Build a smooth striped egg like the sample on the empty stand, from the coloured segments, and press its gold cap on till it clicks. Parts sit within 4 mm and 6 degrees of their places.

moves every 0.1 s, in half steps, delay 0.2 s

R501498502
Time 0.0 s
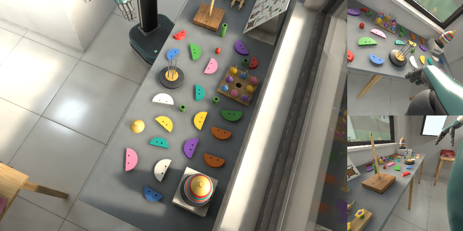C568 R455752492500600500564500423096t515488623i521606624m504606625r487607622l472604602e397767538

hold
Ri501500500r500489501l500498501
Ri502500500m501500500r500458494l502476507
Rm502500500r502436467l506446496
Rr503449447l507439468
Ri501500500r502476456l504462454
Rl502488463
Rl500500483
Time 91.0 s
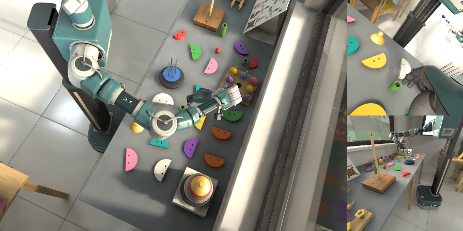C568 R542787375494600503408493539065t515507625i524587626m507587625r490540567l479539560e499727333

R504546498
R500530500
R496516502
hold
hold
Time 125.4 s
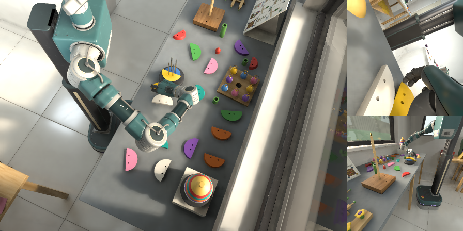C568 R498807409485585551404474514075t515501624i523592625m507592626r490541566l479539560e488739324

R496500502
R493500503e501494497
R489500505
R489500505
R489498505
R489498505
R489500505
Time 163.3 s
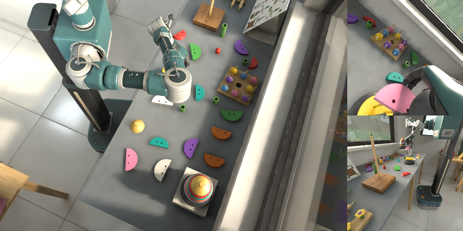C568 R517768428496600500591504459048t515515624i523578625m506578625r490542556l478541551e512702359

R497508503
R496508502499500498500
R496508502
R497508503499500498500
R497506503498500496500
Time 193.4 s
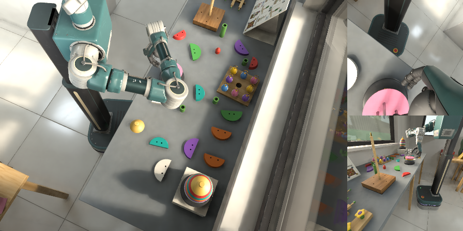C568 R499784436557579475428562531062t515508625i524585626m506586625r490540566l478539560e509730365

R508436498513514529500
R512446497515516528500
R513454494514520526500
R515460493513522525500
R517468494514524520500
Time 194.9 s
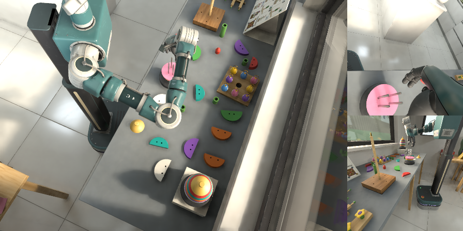C568 R512760430507599487456515588068t515505625i524589625m506588625r490540566l478539560e503729340

R525498488503536501500
R525498488504534500500
R525498488504534500500
R525498488504536500500
R525498487504536500500
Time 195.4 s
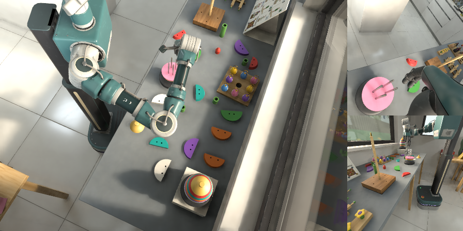C568 R520759425501599490491510599068t515505625i524589625m506588625r490540566l478539560e498729332

R524498489504536498500
R525498488504536498500
R525498488504536498500
R525498487504536498500
R525498488505536498500
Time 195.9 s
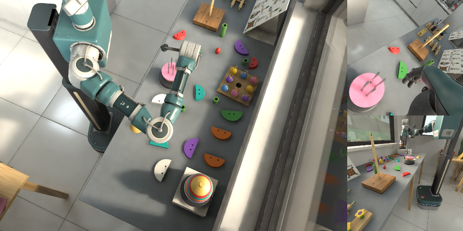C568 R526759422499600493522507597068t515505625i524589625m506588625r490540566l478539560e495729328

R524498489505536498500
R525498487503536497500
R525500487501536497500
R523502487502534499500
R522504486504534498500
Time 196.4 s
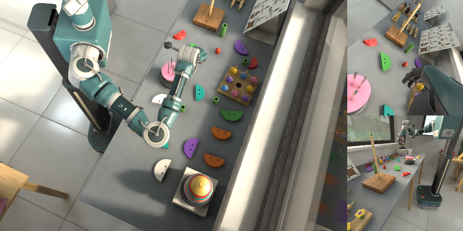C568 R535758418499600498557502582068t515505625i524589625m506588625r490540566l478539560e492730324

R523504483501536497500e495498494
R523506483502536499500
R521508484502536499500
R521512484500536500500
R521512484500536500500
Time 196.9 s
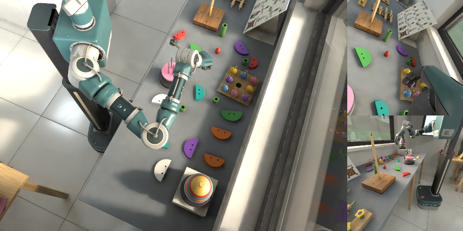C568 R541759413500600501579500562068t515505625i524589625m506588625r490540566l478539560e491730323

R521512484502536499500
R521510484502536499500
R521510484500536500500
R521512484501536502500
R521512484503536501500
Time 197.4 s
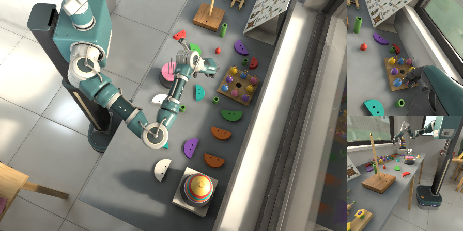C568 R548763408500600503596499528068t515505625i524589625m506588625r490540566l478539560e492734325

R520510482502536499500
R520510482501536497500e507502510
R519510485500536500500
R521510484500536500500
R521510484502536499500
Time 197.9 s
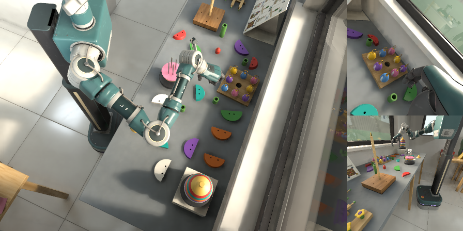C568 R554766403501600505600499497068t515505625i524589625m506588625r490540566l478539560e493735327

R520510482502536499500
R520512482502536499500
R520512482501536497500
R521512484499536498500
R521510484500536500500
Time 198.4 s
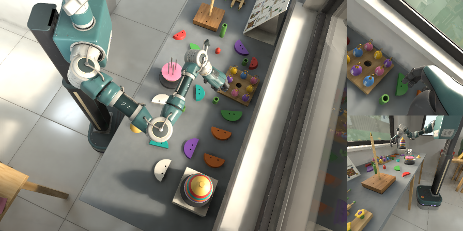C568 R561770397503600506592500460068t515505625i524589625m506588625r490540566l478539560e495738333

R521510484502536499500
R520510482501536497500e509500520
R520512482501536497500
R521514484501536497500
R522516481499536498500
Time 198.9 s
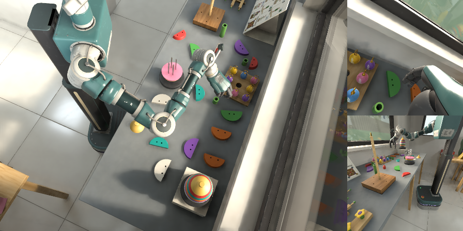C568 R566773392506600506575500434068t515505625i524589625m506588625r490540566l478539560e498739338

R523516483499536498500
R525520482501536497500
R527522481501536497500
R528524479499536498500
R528526479499536498500
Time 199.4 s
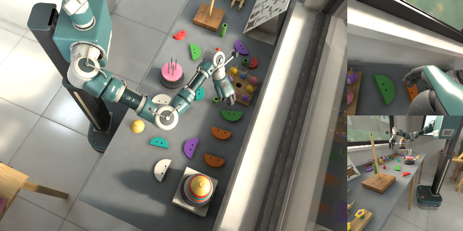C568 R573777387509599505548499412068t515505625i524589625m506588625r490540566l478539560e500741346

R528528480501536497500
R530528480501536497500
R531530477499536498500
R531532477499536498500
R525538482499530498500
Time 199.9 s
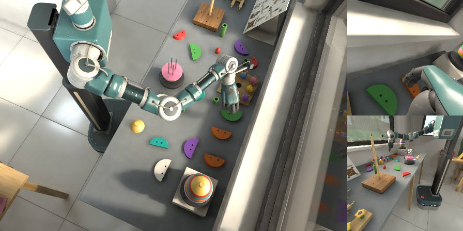C568 R582785380512599502515500401068t515505625i524589625m506588625r490540566l478539560e504742357

R511550491499518498500
R503550497499508498500
R499540498
R498524501
hold
